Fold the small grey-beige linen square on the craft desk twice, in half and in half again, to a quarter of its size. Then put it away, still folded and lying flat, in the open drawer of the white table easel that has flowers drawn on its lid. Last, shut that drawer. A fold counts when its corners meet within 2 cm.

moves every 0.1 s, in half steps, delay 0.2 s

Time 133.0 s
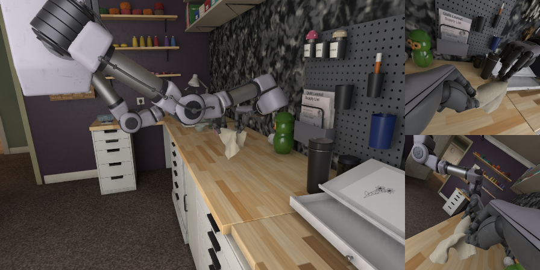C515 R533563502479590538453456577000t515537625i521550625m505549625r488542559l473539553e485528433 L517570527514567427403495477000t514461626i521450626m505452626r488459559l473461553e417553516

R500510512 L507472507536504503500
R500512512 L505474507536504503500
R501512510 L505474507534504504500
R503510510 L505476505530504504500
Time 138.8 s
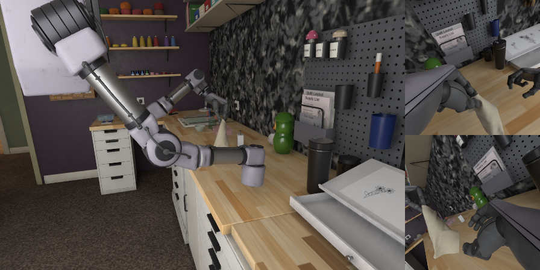C515 R533591493453525584584485552036t514521624i523572626m505572625r489540566l473538560e469551411 L518560532506595469402501482000t514461626i521450626m505452626r488459559l473461553e430548504

R494512497502512516500
R496508498501508510500
hold
hold
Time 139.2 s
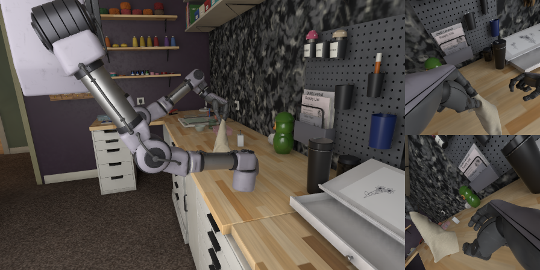C515 R532595493459517590591499542036t514521624i523572626m505572625r489540566l473538560e462555410 L518560532506595469402501482000t514461626i521450626m505452626r488459559l473461553e430548504

hold
hold
hold
hold
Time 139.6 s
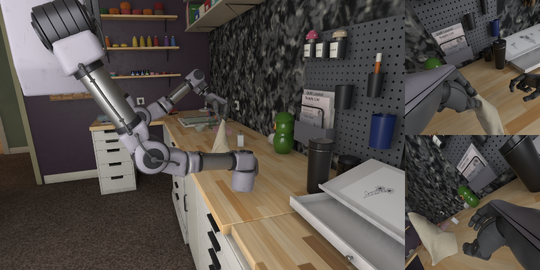C515 R532595493460517590591500541036t514521624i523572626m505572625r489540566l473538560e461555409 L518560532506595469402501482000t514461626i521450626m505452626r488459559l473461553e430548504

hold
hold
hold
hold
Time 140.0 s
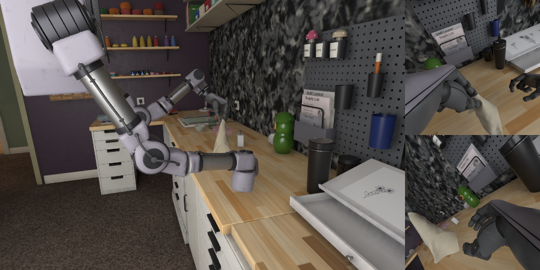C515 R532595493460517590591500541036t514521624i523572626m505572625r489540566l473538560e461555409 L518560532506595469402501482000t514461626i521450626m505452626r488459559l473461553e430548504

hold
L500500500500504498500
R498500500500498500500 L500500500502510496500
R498500500500496500500 L502502500505518493500
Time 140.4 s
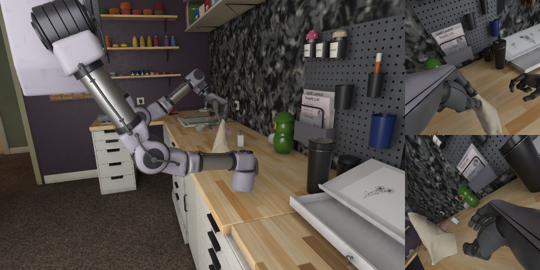C515 R532595493460517590591500541036t514521624i523572626m505572625r489540566l473538560e461555409 L518560532506595469402501482000t514461626i521450626m505452626r488459559l473461553e430548504

R498500500500494500500 L502502498506524489500
R496498499500494500500 L502500498506528487500
R494498497500494500500 L500500500506530487500
R494500497500494500500 L500500500506530487500
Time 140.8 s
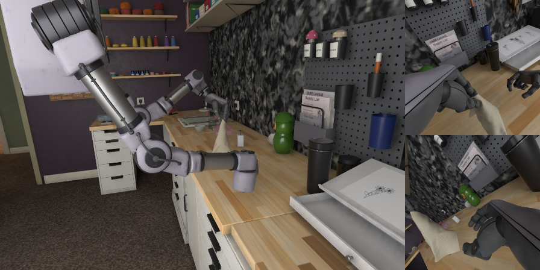C515 R531595492457517589590500544036t514521624i523572626m505572625r489540566l473538560e462555410 L519560532508595471400508497000t514461626i521450626m505452626r488459559l473461553e429548506

R496500499500492500500 L502502498506530485500
R498498500500492500500 L502502498508530485500
R498498498500494500500 L502500500508530487500
R496498498500494500500 L502500500506530487500
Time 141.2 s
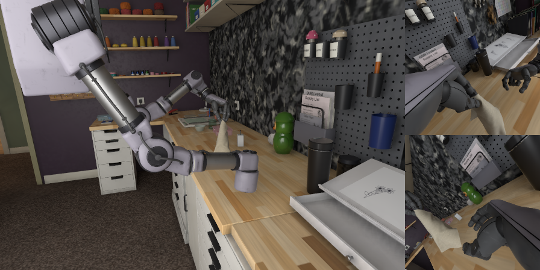C515 R530595492453517586588500548036t514521624i523572626m505572625r489540566l473538560e463554410 L519560532512596474404517520000t514461626i521450626m505452626r488459559l473461553e428548511

R494500499500492500500 L502500500506530485500
R496498499500492500500 L500502500508530485500
R496498498500494500500 L502500498508530487500
R496498498500494500500 L502502498506530487500
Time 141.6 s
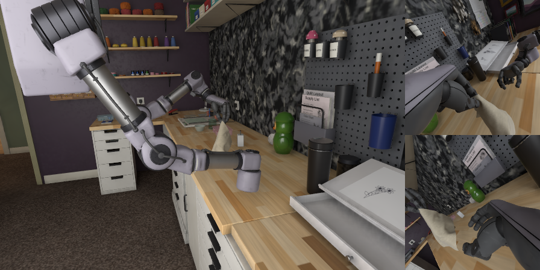C515 R529594492448517584585500553036t514521624i523572626m505572625r489540566l473538560e466553410 L520560532516596476413525542000t514461626i521450626m505452626r488459559l473461553e427548516

R496500498500494500500 L500502500506530487500
R496498498500492500500 L500500500506530487500
R496500498500492500500 L502500500506530487500
R498500500500494500500 L502502500508530487500
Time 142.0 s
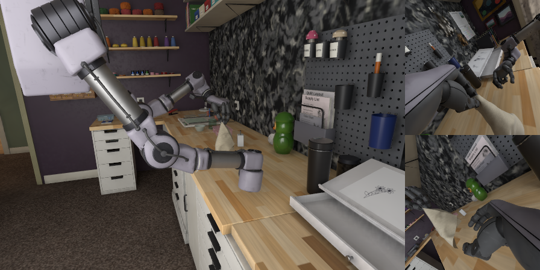C515 R528594491444517581583500556036t514521624i523572626m505572625r489540566l473538560e467552410 L520561531521595477428531562000t514461626i521450626m505452626r488459559l473461553e428546520

R496498499500494500500 L502500500508530487500
R496498498500494500500 L502500498506528487500
R496500498500494500500 L502500500506526487500
R498500500500494500500 L500502500505520491500
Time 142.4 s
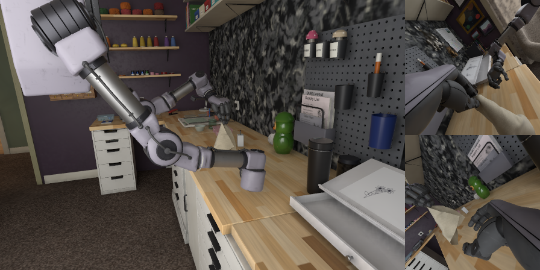C515 R527594491440517579580500560036t514521624i523572626m505572625r489540566l473538560e470551411 L521561531525594477447533578000t514461626i521450626m505452626r488459559l473461553e431543524

R498500500 L500500500503512494500
L500500500500506498500
L500502500500502500500
L500500500
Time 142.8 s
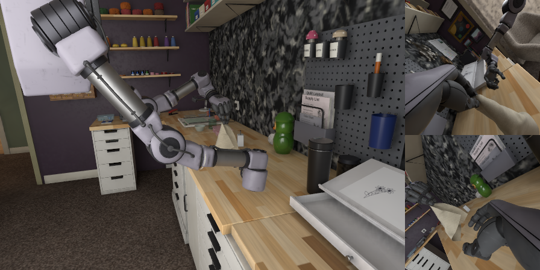C515 R527594490438517577578500563036t514521624i523572626m505572625r489540566l473538560e471549411 L521561531528593476459534585000t514461626i521450626m505452626r488459559l473461553e433540526

hold
hold
hold
hold
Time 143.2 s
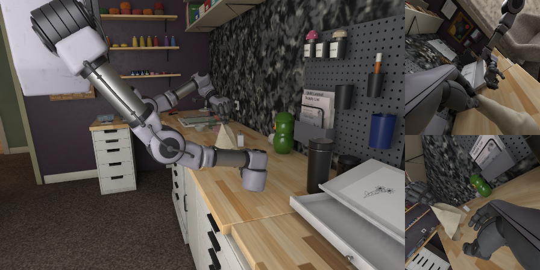C515 R527594490438517577578500563036t514521624i523572626m505572625r489540566l473538560e471549411 L521561531528593476460534585000t514461626i521450626m505452626r488459559l473461553e433540526

hold
hold
hold
hold
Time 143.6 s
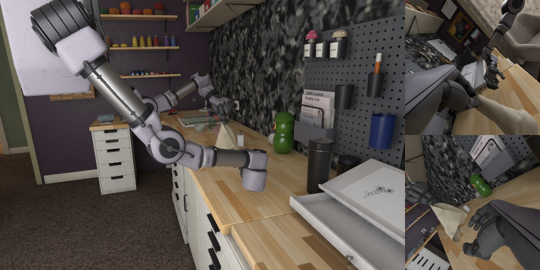C515 R527594490438517577578500563036t514521624i523572626m505572625r489540566l473538560e471549411 L521561531528593476460534585000t514461626i521450626m505452626r488459559l473461553e433540526

hold
hold
hold
R504498497498498498500t501501500i500498499m500499500 L501500494500506498500
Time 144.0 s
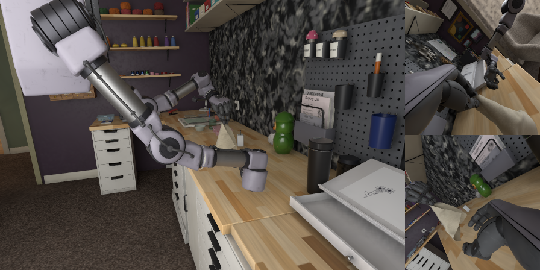C515 R527594490438517577578500563036t514521624i523572626m505572625r489540566l473538560e471549411 L521561531528593476460534585000t514461626i521450626m505452626r488459559l473461553e433540526

R507496493496496498500t501505500i499494499m500496500 L502500486501512496500
R513492490495494495500i500495500m500496500 L505498474503518494500
R516490486493492493500m500496500 L505500464503524492500
R518486482491488491500t500503500i500498500m500496500 L505498458501528490500
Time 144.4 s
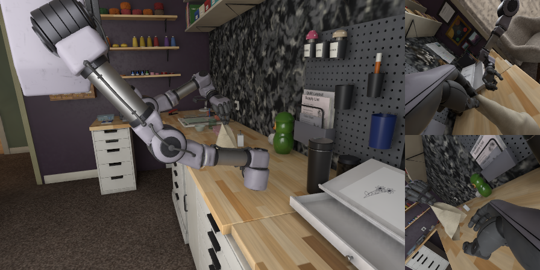C515 R528593489437519575577500564030t515524624i522568625m505570625r489540566l473538560e472549411 L521561529528593475465534587000t514461626i521450626m505452626r488459559l473461553e434539526

R520486482491488491500t500504500m500498500r500500499l500500499 L506498456501530490500
R520488482491488491500t501516496i499492498m500493498r500500497l500500498 L506498456503532490500
R520488482491488493500t499500500i500500501m500499500r500499500l500499500 L508498457503532490500
R520488482491488493500t500505499i500498500m500497499r500499500l500499500 L508500457503530492500
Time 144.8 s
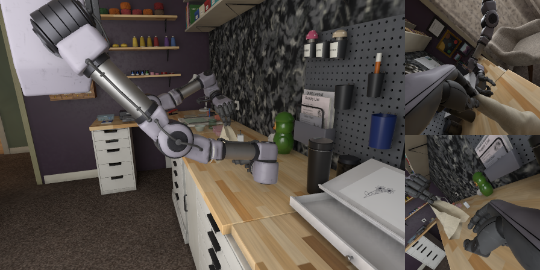C515 R531591486433528569571499570022t515529624i522565625m505566625r489540566l473538559e477545411 L523561520529591471487534593000t514461626i521450626m505452626r488459559l473461553e438537522

R518488486493490491500t499493502i500503501m500503501r500500502l500500501 L505498462503526492500
R514490488495492493500i500502500 L504498470501520494500
R507494491494496497500 L502500482501514496500
R502498496496498498500 L501500492500508498500
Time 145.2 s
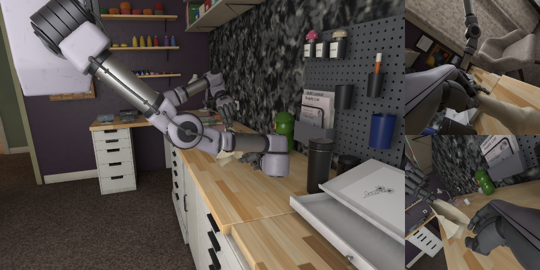C515 R535589482430536561565499576017t515532624i522564625m505564625r489540566l473537559e483540412 L524560511529590466509532594000t514461626i521450626m505452626r488459559l473461553e444533517

R500500500 L500500498
hold
L500500500
hold
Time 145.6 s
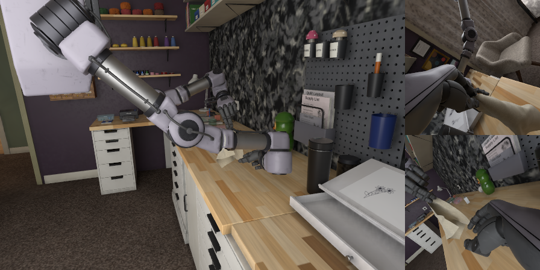C515 R536588481429538560564500577022t515529624i522565625m505565625r489540566l473537560e484539412 L524560510528589465514532594000t514461626i521450626m505452626r488459559l473461553e445531516

hold
hold
hold
hold
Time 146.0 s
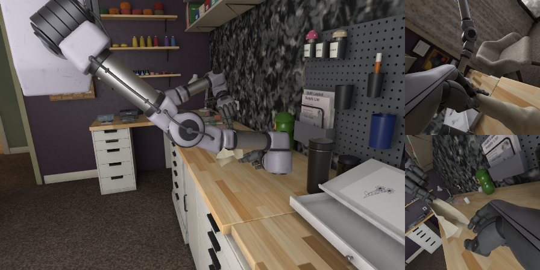C515 R536588481429538560564500577022t515529624i522565625m505565625r489540566l473537560e484539412 L524560510528589465514532594000t514461626i521450626m505452626r488459559l473461553e445531516

hold
hold
hold
hold
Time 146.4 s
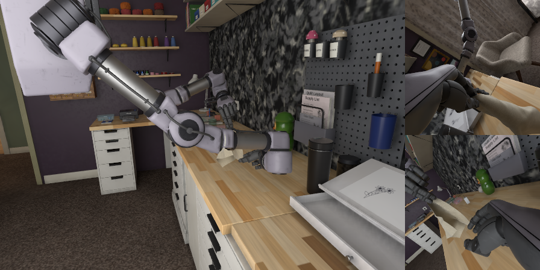C515 R536588481429538560564500577022t515529624i522565625m505565625r489540566l473537560e484539412 L524560510528589465514532594000t514461626i521450626m505452626r488459559l473461553e445531516

R497500508
R491500519
R485498534
R480496546502502500500
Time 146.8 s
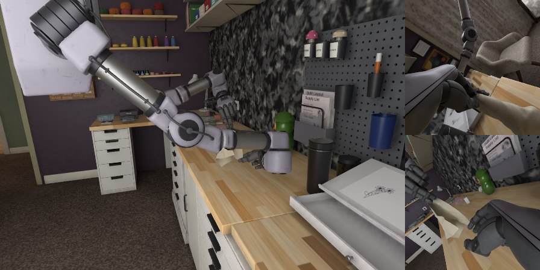C515 R536588482429538560564500577022t515529624i522565625m505565625r489540566l473537560e484539412 L524560510528589465514532594000t514461626i521450626m505452626r488459559l473461553e445531516

R477496550
R476498545500502500500
R477498537
R476498531
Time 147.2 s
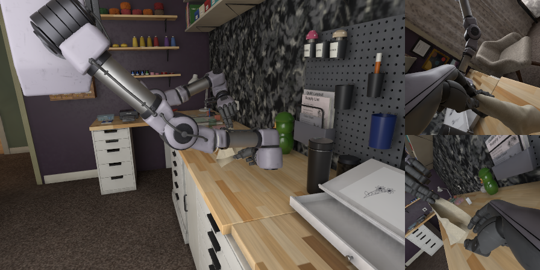C515 R531588492430537560565499576022t515529624i522565625m505565625r489540566l473537560e480542416 L524560510528589465514532594000t514461626i521450626m505452626r488459559l473461553e445531516

R475498525
R477498523
R484500518
R491500511
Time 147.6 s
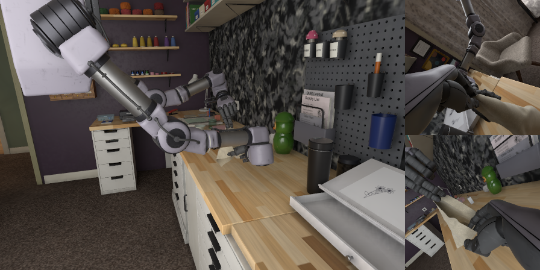C515 R526587498430538561565500576022t515529624i522565625m505565625r489540566l473537560e474545419 L524560510528589465514532594000t514461626i521450626m505452626r488459559l473461553e445531516

R496500503
hold
hold
hold
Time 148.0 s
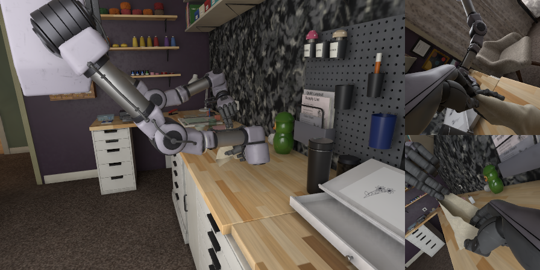C515 R524587500430538561565499576022t515529624i522565625m505565625r489540566l473537560e472546421 L524560510528589465514532594000t514461626i521450626m505452626r488459559l473461553e445531516

hold
hold
hold
hold
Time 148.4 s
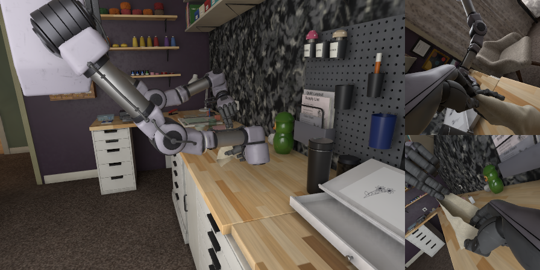C515 R524587500430537561565499576022t515529624i522565625m505565625r489540566l473537560e472546421 L524560510528589465514532594000t514461626i521450626m505452626r488459559l473461553e445531516

hold
hold
hold
Rt500502500i500498500m500499500
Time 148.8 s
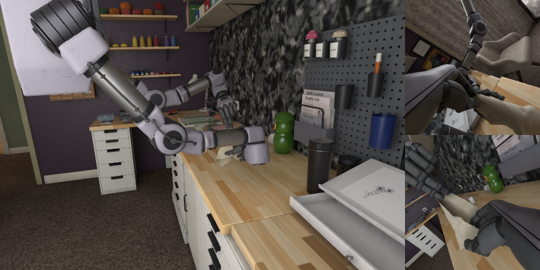C515 R524587500430537561565499576022t515529624i522565625m505565625r489540566l473537560e472546421 L524560510528589465514532594000t514461626i521450626m505452626r488459559l473461553e445531516

Rt500505500i500495500m500496500
Rt500505500
Rt500505500i500495500m500496500
Rt500504500i500495500m500496500
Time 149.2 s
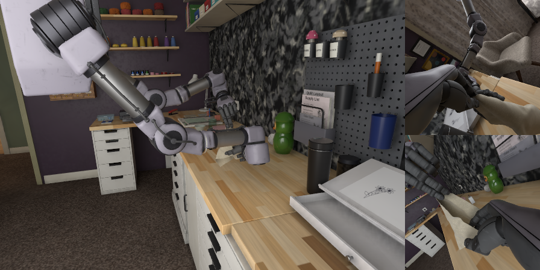C515 R524587500430537561565499576016t515532624i522562625m505563625r489540566l473537560e472546421 L524560510528589465514532594000t514461626i521450626m505452626r488459559l473461553e445531516

Rt500504500i500495500m500496500
Rt500504500i500495500m500495500
Rt500504500i500495500m500495500
Rt500504500i499495500m500495500
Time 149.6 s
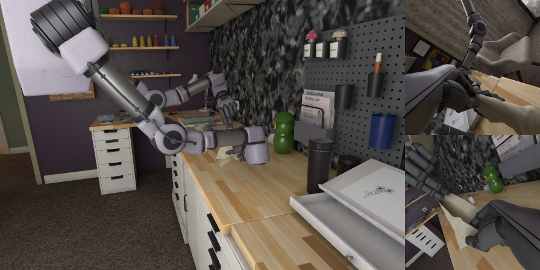C515 R524587500430537561565499576005t515537624i521556625m505558625r489540566l473537560e472546421 L524560510528589465514532594000t514461626i521450626m505452626r488459559l473461553e445531516

Rt500504500i499494499m500495500
Rt500505500i499494499m500495500
Rt500507500m500495500
Rm500495499
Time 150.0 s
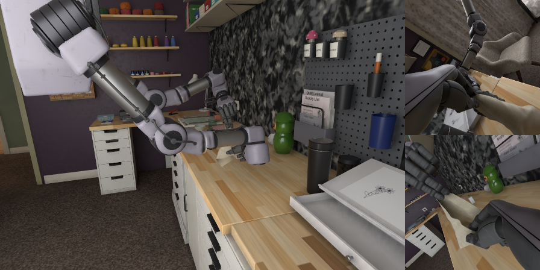C515 R524587500430537561565499576000t514540625i521552626m505552625r489540566l473537560e472546421 L524560510528589465514532594000t514461626i521450626m505452626r488459559l473461553e445531516

Rt501508497i500494498r500500499
Rt502512496i499492497m500494497r500500497l500500498
hold
Rr500500497l500500497
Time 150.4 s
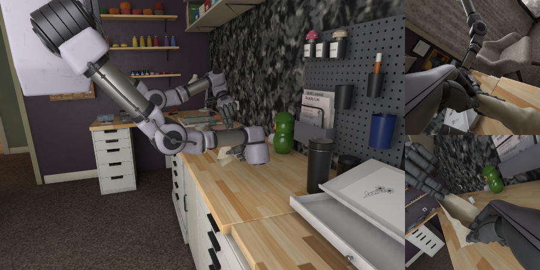C515 R524587500430537561565499576000t514540626i521551626m505550626r489540566l473538559e472546421 L524560510528589465514532594000t514461626i521450626m505452626r488459559l473461553e445531516

Rr500500497
Rr500500497l500500498
Rl500501498
Rr500501498
